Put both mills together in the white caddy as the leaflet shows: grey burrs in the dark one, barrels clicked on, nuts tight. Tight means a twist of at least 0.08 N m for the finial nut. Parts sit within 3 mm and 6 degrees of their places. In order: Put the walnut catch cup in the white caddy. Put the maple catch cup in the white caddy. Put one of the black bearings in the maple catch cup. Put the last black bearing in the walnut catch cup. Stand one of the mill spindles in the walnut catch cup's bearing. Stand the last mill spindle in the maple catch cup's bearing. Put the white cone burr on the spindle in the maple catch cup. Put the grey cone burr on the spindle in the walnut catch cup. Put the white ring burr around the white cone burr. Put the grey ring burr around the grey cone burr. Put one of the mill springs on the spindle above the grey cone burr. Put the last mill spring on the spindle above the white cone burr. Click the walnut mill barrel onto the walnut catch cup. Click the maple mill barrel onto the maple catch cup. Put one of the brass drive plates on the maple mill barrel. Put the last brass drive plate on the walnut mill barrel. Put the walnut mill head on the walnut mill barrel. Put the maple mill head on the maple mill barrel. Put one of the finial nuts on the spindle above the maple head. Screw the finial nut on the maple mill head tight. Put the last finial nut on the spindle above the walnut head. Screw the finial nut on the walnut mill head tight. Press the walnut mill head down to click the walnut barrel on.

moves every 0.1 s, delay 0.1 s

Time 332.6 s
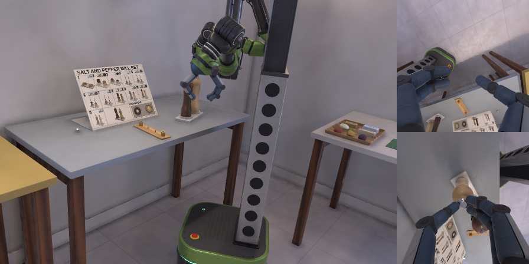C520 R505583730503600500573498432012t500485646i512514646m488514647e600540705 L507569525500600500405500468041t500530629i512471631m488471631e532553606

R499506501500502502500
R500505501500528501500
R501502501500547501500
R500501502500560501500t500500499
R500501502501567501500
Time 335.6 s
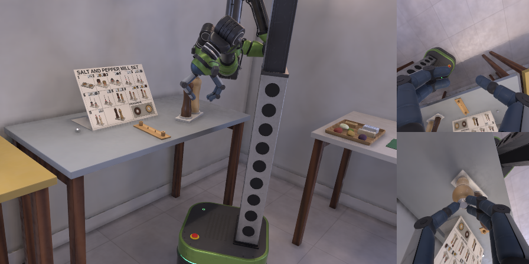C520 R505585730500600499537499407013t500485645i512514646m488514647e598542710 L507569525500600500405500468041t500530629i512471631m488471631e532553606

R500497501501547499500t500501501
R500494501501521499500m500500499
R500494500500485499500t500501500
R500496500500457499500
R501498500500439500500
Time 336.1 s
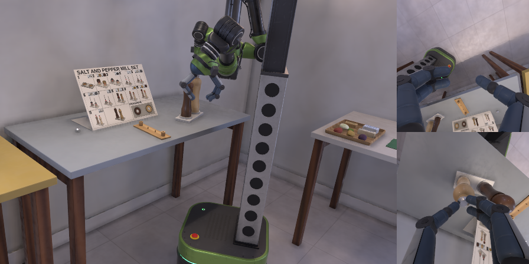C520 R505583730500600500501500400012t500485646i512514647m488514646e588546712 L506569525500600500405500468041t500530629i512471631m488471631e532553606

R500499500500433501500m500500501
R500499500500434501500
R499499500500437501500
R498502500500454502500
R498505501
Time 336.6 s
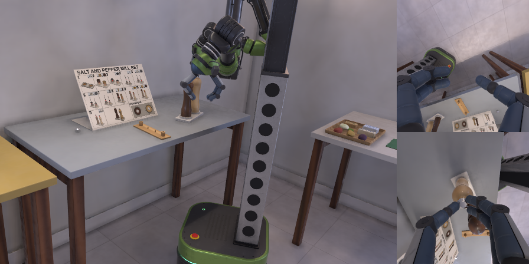C520 R505583730502600500579498439012t500485646i512514647m488514647e601540705 L507569525500600500405500468041t500530629i512471631m488471631e532553606

R499507501500504502500
R501505501500530501500
R501502502500549500500
R501502502500561500500
R500502502501568501500t500499499i500500499m500500499
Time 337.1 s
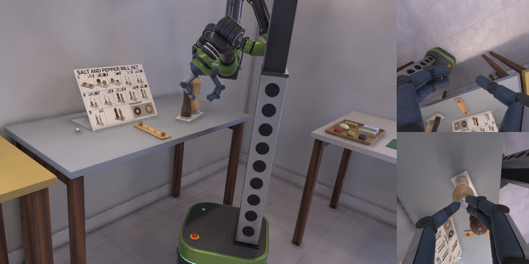C520 R505584730501600499565499424012t500485646i512514647m488514647e601539705 L507569525500600501405500468041t500530629i512471631m488471631e532553606

R499502502501571500500
R499499501502562500500
R499495501501541500500
R500493501501510499500
R500494501500476499500i500500501
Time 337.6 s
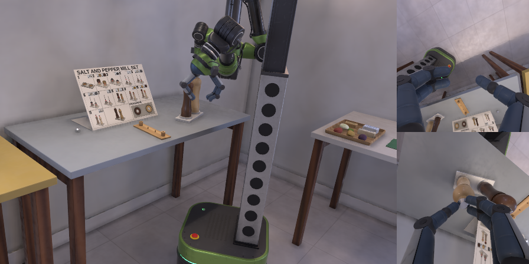C520 R505584730500600500490500401013t500484645i512514646m488514646e588546712 L506569525500600500405500468041t500530629i512471631m488471631e532553606

R501497500500450499500
R501499500500436500500t500501501
R501499499500433501500
R500499499500435501500
R499500500500441502500
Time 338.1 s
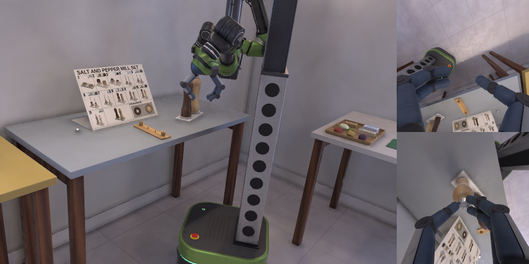C520 R505583730502600500558498419013t500485646i512514647m488514646e597542709 L507569525500600500405500468041t500530629i512471631m488471631e532553606

R498503501500460502500
R498506501500483502500
R499506501500513501500
R501504501500536501500
R501502502500553501500m500500501
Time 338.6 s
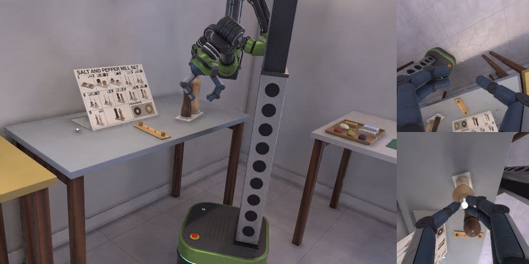C520 R505584730501600500582499442012t500485646i512514647m488514646e602538701 L506569524500600501405500468041t500530629i512471631m488471631e532553606

R500501502500563501500
R500501502501569501500t500500499i500501500m500499501
R499501501501570500500
R499498501501556500500m500499500
R499495501
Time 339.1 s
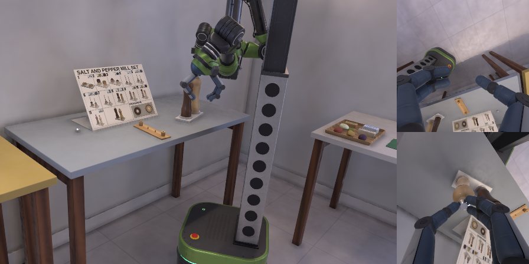C520 R505584730499600499507499400013t500484645i512513646m488514647e593544711 L507569525500600500405500468041t500530629i512471631m488471631e532553606

R500494500501499499500
R500495500500467499500
R501498500500445499500
R501499500500435500500
R500499500500433501500
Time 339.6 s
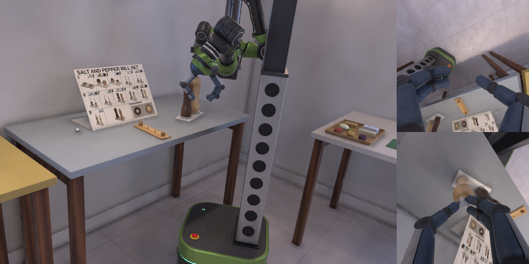C520 R505583730501600499528499404013t500485645i512514646m488514647e592545712 L506569525500600500405500468041t500530629i512471631m488471631e532553606

R499499500500435501500
R498501500500446502500
R498504501500466503500
R499506501500492502500
R500506501500520501500
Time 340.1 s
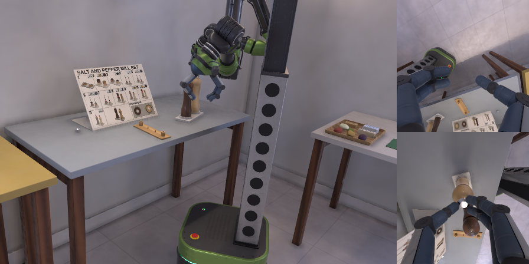C520 R504584730501600500586499450013t500485645i512514647m488514647e602539701 L507569525500600500405500468041t500530629i512471631m488471631e532553606

R501503501500542501500
R501502502500557501500t500500501
R500501502501565501500
R500501502501570500500
R500501502501568500500
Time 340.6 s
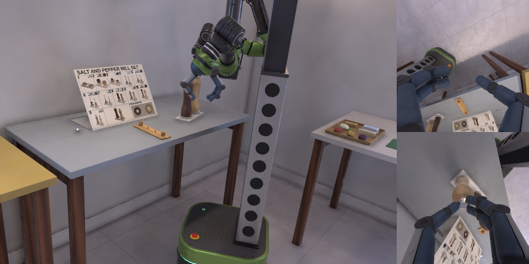C520 R505585730500600499539499408013t500485646i512514646m488514647e598541709 L507569525500600500405500468041t500530629i512471631m488471631e532553606

R500501501501550499500i500499500
hold
Rt500501500
hold
Rm500500499
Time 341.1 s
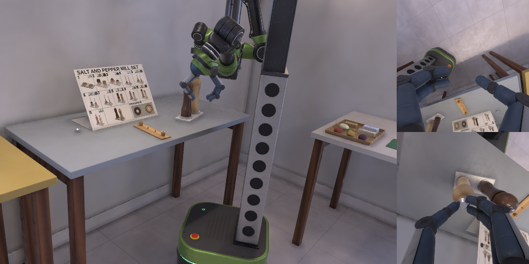C520 R505585730500600500487500401013t500484646i512514647m488514647e587547712 L506569525500600500405500468041t500530629i512471631m488471631e532553606

hold
Rm500499499
R500499501
R501495500m500499500
R501493500500489500500t500501499
R500494500500467500500
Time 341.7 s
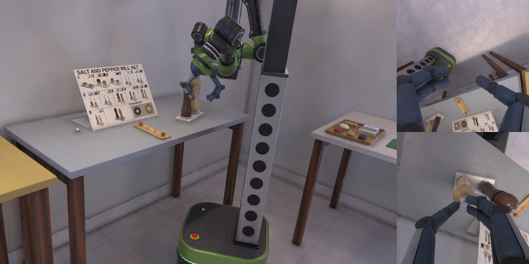C520 R505584730501600500487500401013t500485646i512514647m488514646e587547712 L506569525500600500405500468041t500530629i512471631m488471631e532553606

R500497501500447500500
R501499501500435500500t500499500
R501499500500433501500
R500499500499435501500
R499500500499443502500
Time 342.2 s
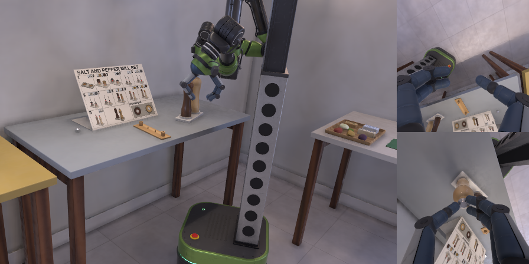C520 R505583730502600500552499415012t500485645i512514647m488514646e598542709 L506569525500600500405500468041t500530629i512471631m488471631e532553606

R498503501500462503500
R498506500500486503500
R500506500500515501500
R501504501500538500500
R500501502500555500500
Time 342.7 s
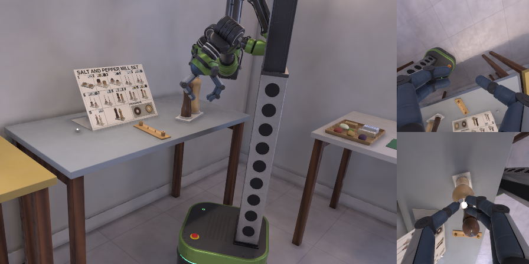C520 R505584730501600500584499446012t500485645i512514647m488514646e602538701 L506569525500600500405500468041t500530629i512471631m488471631e532553606

R500501503501564501500
R499501502501569501500i500501500m500501501
R500500501501569500500
R500497501501553500500t500501501
R500494501501530499500
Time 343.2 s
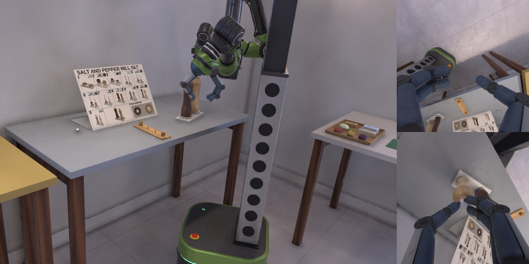C520 R505585730499600499514499401013t500484645i512514646m488514647e593544712 L507569525500600500405500468041t500530629i512471631m488471631e532553606

R500494500501495499500
R500496500500464499500
R501498500500443499500t500500499
R500499500500434500500
R500499500500433501500
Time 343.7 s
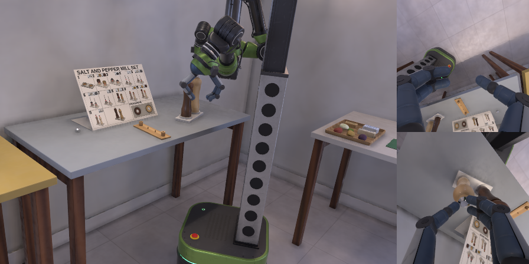C520 R505583730501600500521500402012t500485646i512514646m488515647e593544712 L506569525500600500405500468041t500530629i512471631m488471631e532553606

R500499499499435501500
R499501500500448502500
R498504501500467502500
R498506501500495502500
R500505501500523501500
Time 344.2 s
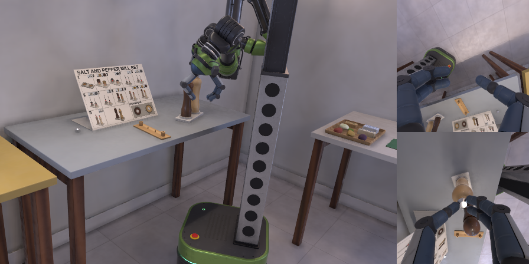C520 R505583730501600500586499448012t500485645i512514646m488515647e602538700 L507569525500600500405500468041t500530629i512471631m488471631e532553606

R500502501500544501500
R501501502501558501500
R500500503501565501500m500499499
R500500502501569500500i500499500
R499499501501566500500t500500501
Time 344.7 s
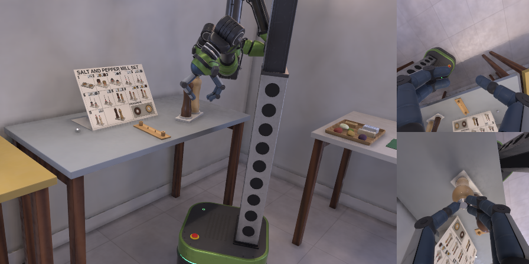C520 R505585730500600499546499411013t500485645i512514646m488515647e598541710 L507569525500600500405500468041t500530629i512471631m488471631e532553606

R500496500501547499500
R500493500501521499500m500498500
R500494500500485499500m500499500
R500497501500457499500
R501499500500439500500m500501500
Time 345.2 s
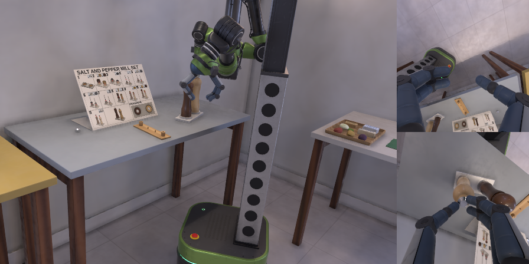C520 R505583730500600500494500400012t500485646i512514646m488513646e588546712 L506569525500600500405500468041t500530629i512471631m488471631e532553606

R500499500500433500500t500500499
R500499500500434501500
R499499500500437501500
R499502500500454502500
R498505501
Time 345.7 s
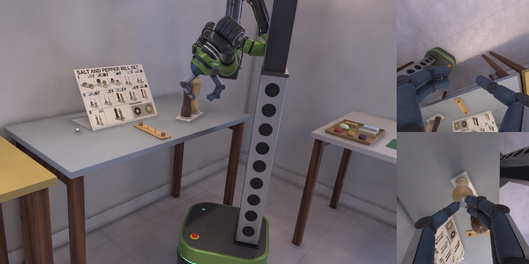C520 R505583730502600500574498433012t500485645i512514646m488514646e601540705 L507569525500600500405500468041t500530629i512471631m488471631e532553606

R499506501500504502500
R501505501500530501500
R501502502500549501500
R500501502500561501500i500501500
R499501502501567501500m500499500
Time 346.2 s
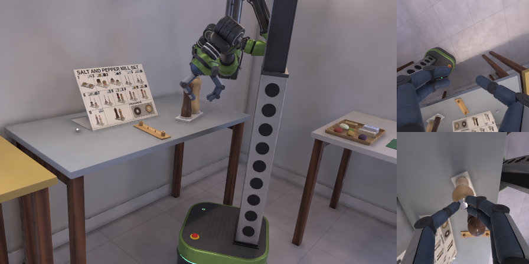C520 R505585730501600500571499429012t500485645i512513646m488515646e601539705 L507569525500600501405500468041t500530629i512471631m488471631e532553606

R499501502501570500500
R500498501501561500500t500500501
R500495501501540499500
R500493500501510499500t500501501
R500495500500476499500t500501500
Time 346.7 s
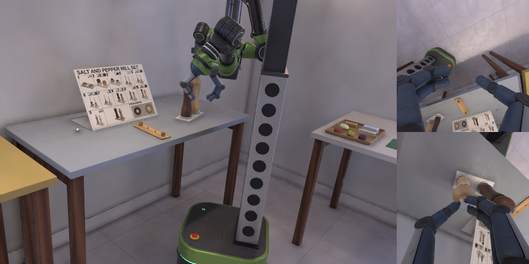C520 R505584731499600500492500400013t500484646i512514646m488514646e588546712 L506569525500600500405500468041t500530629i512471631m488471631e532553606

R501497500500450499500
R501499500500436500500
R500499500500433501500
R500499500499434501500
R499500500500441501500
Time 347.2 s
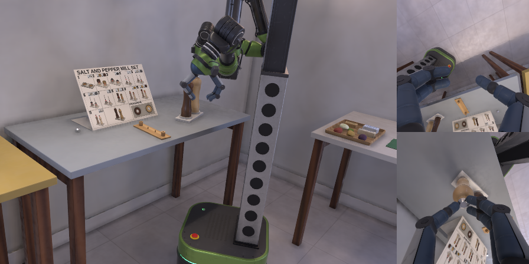C520 R505583730502600500550499413012t500485646i512514646m488514646e598542709 L507569525500600500405500468041t500530629i512471631m488471631e532553606

R498502501500460502500
R498506501500483502500
R500506501500513502500
R501504501500536501500
R501501501500553501500
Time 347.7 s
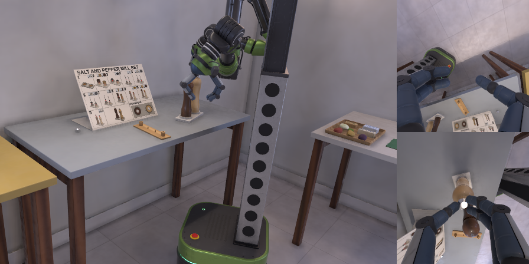C520 R505584730501600500584499446012t500485646i512514646m488514646e602538700 L506569525500600500405500468041t500530629i512471631m488471631e532553606

R500501502501563501500
R500501502501569500500i500499500
R500501502501570500500
R500500501501556500500t500500499
R500500501501534499500
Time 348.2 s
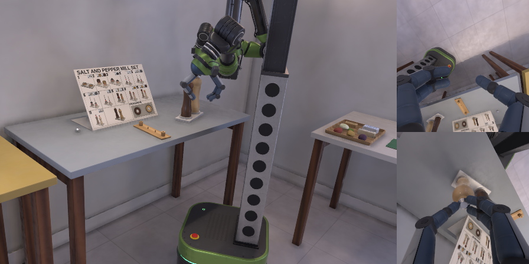C520 R505585730500600499516499401012t500485646i512514646m488514646e593544711 L507569525500600500405500468041t500530629i512471631m488471631e532553606

hold
Ri500500501m500500501
hold
hold
R500497500
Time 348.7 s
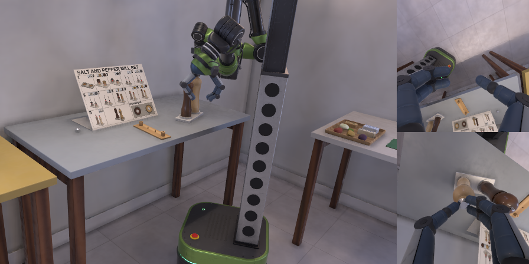C520 R505584730500600500487500401013t500485645i512514647m488514647e587547712 L506569525500600500405500468041t500530629i512471631m488471631e532553606

R500494500500496500500
R500494500500478500500t500500501
R500496501500456500500m500500499
R500499500500440500500i500500499
R500499500500433501500
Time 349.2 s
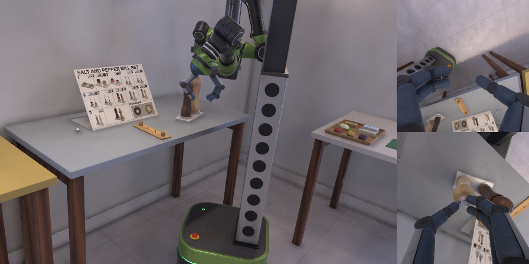C520 R505583730501600500507500400013t500485646i512514647m488514647e590545712 L506569525500600500405500468041t500530629i512471631m488471631e532553606

R500499500500433501500
R500499500499436502500
R499502500500452502500
R498505501
R499506501500502502500
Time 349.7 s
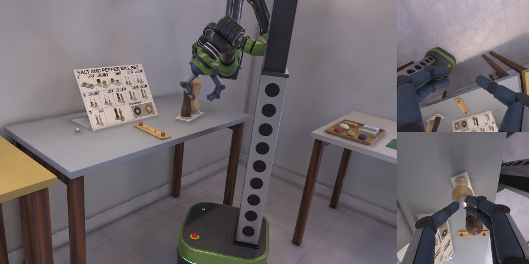C520 R505583730502600500582498443013t500485646i512514646m488514646e602539701 L507569525500600500405500468041t500530629i512471631m488471631e532553606

R500505501500528501500
R501502502500547501500
R500501502501559501500
R500501503501567501500
R500501502501570500500t500501499
